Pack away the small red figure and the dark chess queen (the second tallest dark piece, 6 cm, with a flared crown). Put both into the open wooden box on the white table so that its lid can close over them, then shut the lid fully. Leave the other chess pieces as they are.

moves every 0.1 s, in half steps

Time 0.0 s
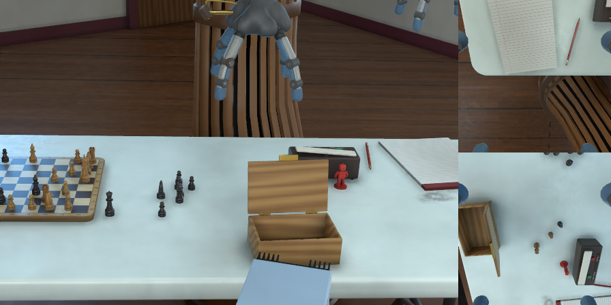C524 R524628630500600500565500576196t500390679i609500679m500609679r391500679e515578732 L640610717500600500435500424195t500610679i610500679m500390679r390500679e617573814

R500498504 L500498504
R486494501500500504500t500506500i494500500m500494500r506500500
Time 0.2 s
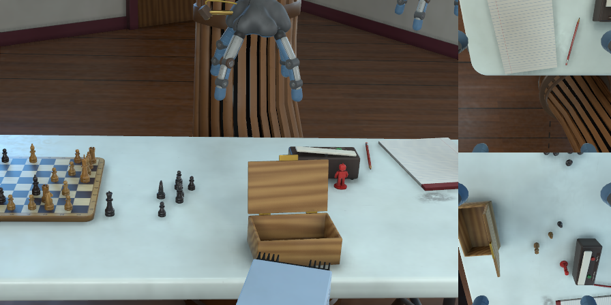C524 R523628630500600500565500576196t500391679i609500679m500609679r391500679e515578732 L640610717500600500435500424195t500610679i610500679m500390679r390500679e617573814

R464492497499500508500t500512500i489500500m500489500r511500500
R437488491499498516500t500511500i489500500m500489500r511500500
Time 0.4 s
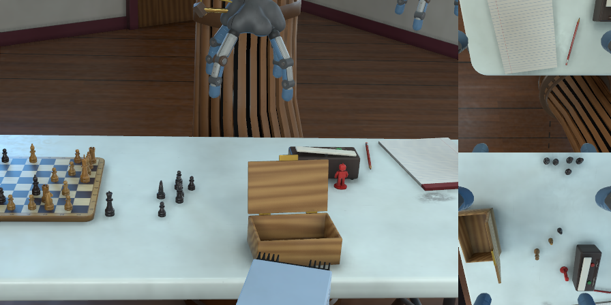C524 R518627629496600500565503576182t500400679i601500679m500601679r399500679e514578732 L640610717500600500435500424195t500610679i610500679m500390679r390500679e617573814

R409484486496498526500t500508500i489500500m500489500r511500500
R393480485495498534500t500505500i489500500m500489500r511500500
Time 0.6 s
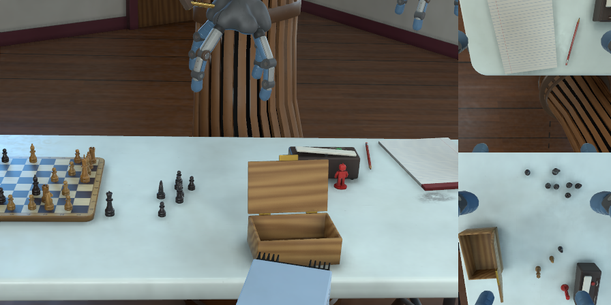C524 R507625627485599498564511576171t500404679i594500679m500595679r405500679e512577731 L640610717500600500435500424195t500610679i610500679m500390679r390500679e617573814

R389480485497498540500t500505500i489500500m500489500r511500500
R389482485496498544500t500506500i489500500m500489500r511500500
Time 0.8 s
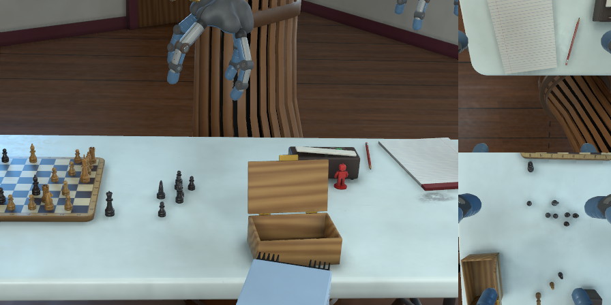C524 R494623625470595497561521577161t500408679i587500679m500587679r413500679e510577730 L640610717500600500435500424195t500610679i610500679m500390679r390500679e617573814

R387482484494498546500t500507500i489500500m500489500r511500500
R389482485494496546500t500508500i489500500m500489500r511500500
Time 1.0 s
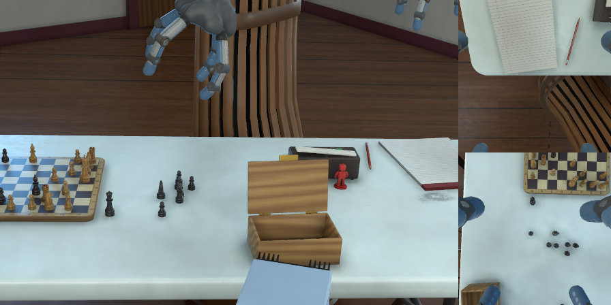C524 R481621622455589495556532577149t500412679i581500679m500581679r419500679e509576729 L640610717500600500435500424195t500610679i610500679m500390679r390500679e617573814

R387482484494496546500t500508500i489500500m500489500r511500500
R393482485495498540500t500509500i489500500m500489500r511500500
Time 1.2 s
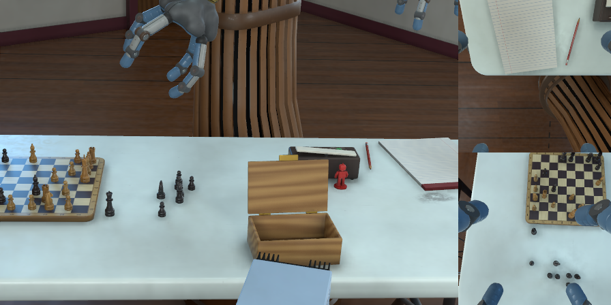C524 R468619620441581493549542577137t500417679i574500679m500574679r426500679e507576729 L640610717500600500435500424195t500610679i610500679m500390679r390500679e617573814

R405484486495498532500t500509500i489500500m500489500r511500500
R427488490498498524500t500509500i488500500m500488500r512500500
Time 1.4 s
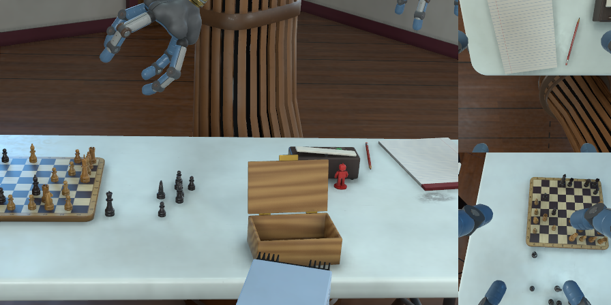C524 R458618618434574492544547577125t500423679i567500679m500567679r433500679e505575728 L640610717500600500435500424195t500610679i610500679m500390679r390500679e617573814

R450490494499498516500t500509500i488500500m500488500r512500500
R472492498497498508500t500510500i488500500m500488500r512500500
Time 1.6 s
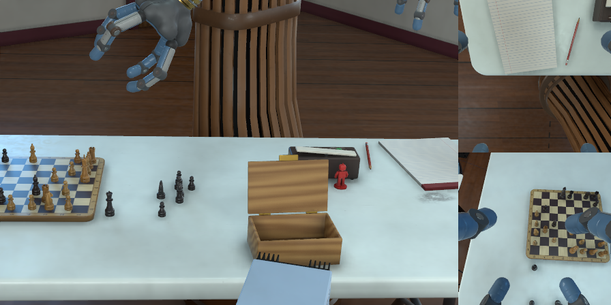C524 R453617617430571492541549577112t500429679i560500679m500560679r440500679e504575728 L640610717500600500435500424195t500610679i610500679m500390679r390500679e617573814

R490496503t500511500i487500500m500487500r513500500
Rt500512500i487500500m500487500r513500500
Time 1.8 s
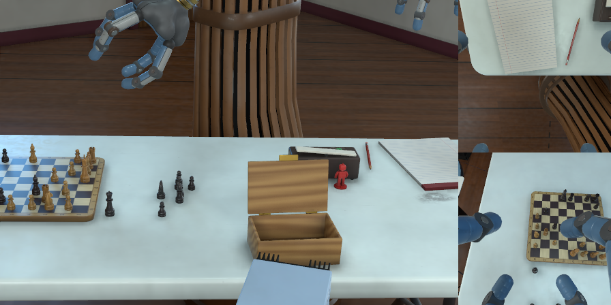C524 R452617617430571491541550577097t500436679i552500679m500552679r448500679e504575728 L640610717500600500435500424195t500610679i610500679m500390679r390500679e617573814

R500498504t500513500i487500500m500487500r513500500
Rt500513500i487500500m500487500r513500500
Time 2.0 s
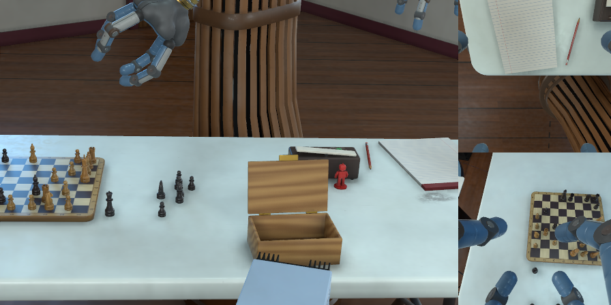C524 R452617617430571491541550577081t500445679i545500679m500545679r455500679e504575728 L640610718500600500435500424195t500610679i610500679m500390679r390500679e617573814

Rt500513499i487500499m500487499r513500499
Rt500513499i493500499m500493499r507500499
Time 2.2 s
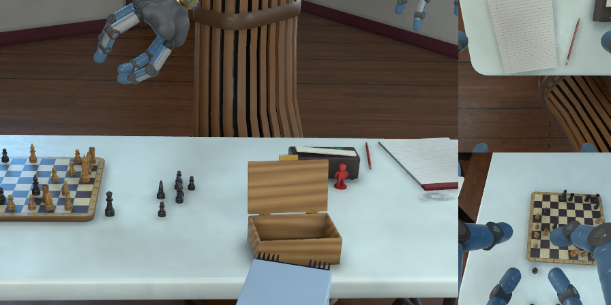C524 R452617617430571491541550577065t500453679i537500679m500537679r463500679e504575728 L640610717500600500435500424195t500610679i610500679m500390679r390500679e617573814

R500496504t500513500i494500500m500494500r506500500
Rt500512500
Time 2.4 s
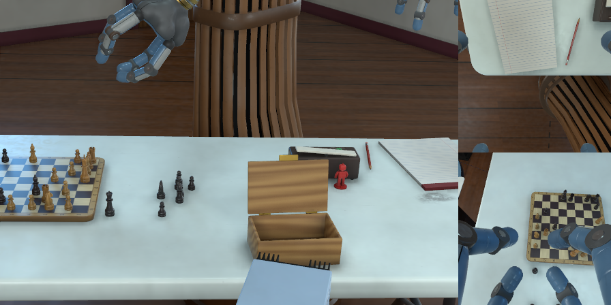C524 R452617617430571491541550577054t500461679i535500679m500535679r465500679e504575728 L640610717500600500435500424195t500610679i610500679m500390679r390500679e617573814

R499496506t500501500i495500499m500495499r505500499
Rt500503498i490500496m500490496r510500496
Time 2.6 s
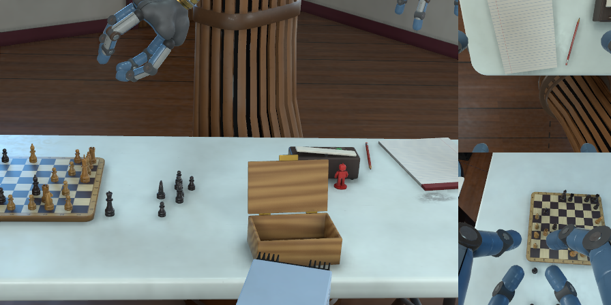C524 R452617618430571491541550577049t500463679i532500679m500532679r468500679e504575729 L640610717500600500435500424195t500610679i610500679m500390679r390500679e617573814

Rt500501499i498500499m500498499r502500499
R500498502t500506499i497500499m500497499r503500499
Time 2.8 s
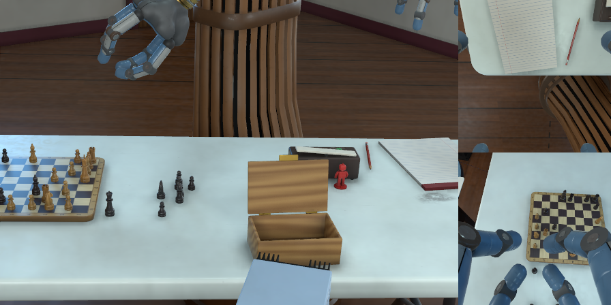C524 R452617618430571491541550577044t500465678i528500677m500528677r472500677e504575729 L640610717500600500435500424195t500610679i610500679m500390679r390500679e617573814

R500502502t500507498i495500498m500495498r505500498e493500493 L500504502
R500512504t500507498i492500497m500492497r508500497e493510493 L500514502e501512494
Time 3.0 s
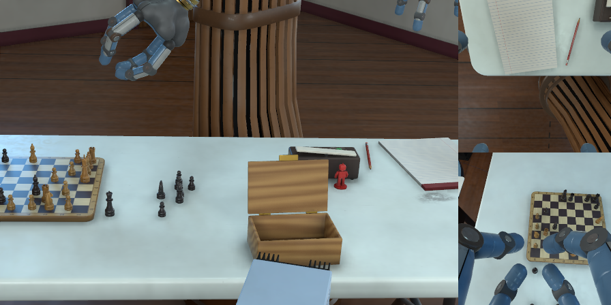C524 R452618618430571491541550576036t500470677i526500676m500526676r474500676e503575728 L640611717500600500435500424195t500610679i610500679m500390679r390500679e617574814

R500522504t500498502i506500502m500506502r494500502e497522494 L500522504e500522496
R500530504e499530494 L500530504e500532496
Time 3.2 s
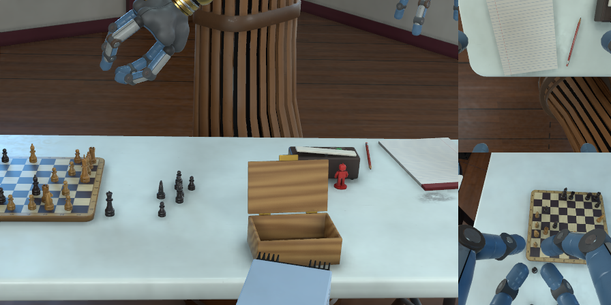C524 R452621618430571491541550577038t500470678i527500677m500527677r473500677e503578729 L640614717500600500435500424195t500610679i610500679m500390679r390500679e616576814

R500536504e499536494 L500538504e500536496
R500544504e501538494 L500546502e500540498
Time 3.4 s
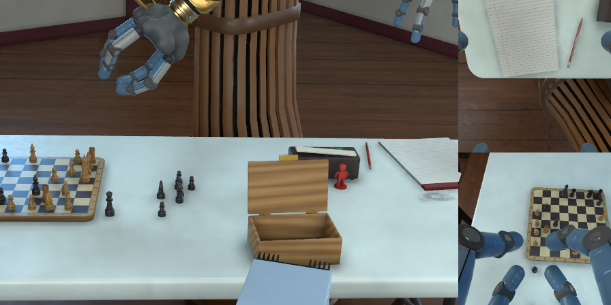C524 R452626618430571491541550577046t500467679i532500678m500532678r468500678e503582729 L640619717500600500435500424195t500610679i610500679m500390679r390500679e616580814

R500548502e501538494 L500550502e500540498
R500544502e499538494 L500544504e500540498
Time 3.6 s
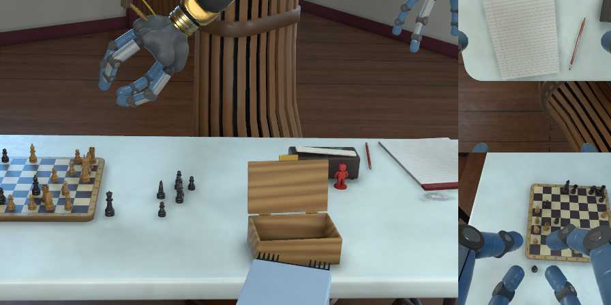C524 R452632618430571491541550577046t500467679i533500679m500533679r467500679e503587728 L640625717500600500435500424195t500610679i610500679m500390679r390500679e616585814

R500536504e499538494 L500538504e502538496
R500536504e498538496 L500536504e502538496
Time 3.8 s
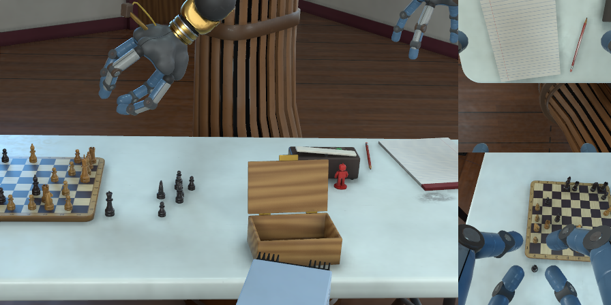C524 R452636618430571491541550577046t500467679i533500679m500533679r467500679e503591729 L640629717500600500435500424195t500610679i610500679m500390679r390500679e616590814

R500538504e499538494 L500538504e500538496
R500536504e499538494 L500538504e500538496
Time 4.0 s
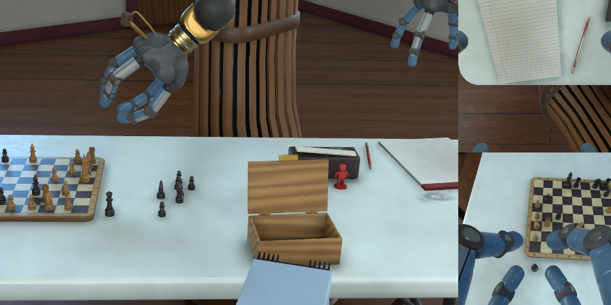C524 R452640618430571491541550577046t500467679i533500679m500533679r467500679e503596729 L640634717500600500435500424195t500610679i610500679m500390679r390500679e616594814

R500536502e499538494 L500538502e500538496
R500540502e499538494 L500540502e500538496
